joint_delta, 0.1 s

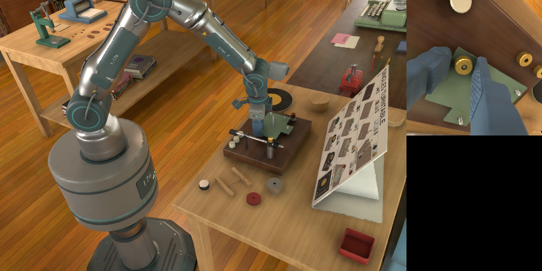R joints -15 34 107 22 37 -1, 543 198 73, 0 24 -97, 1 97 24, 29. Torso joints 138. Base. Camera 662 -810 876, -24 73 -63, 97 23 -10

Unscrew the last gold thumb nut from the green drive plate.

R489481545497409781501 B500500500
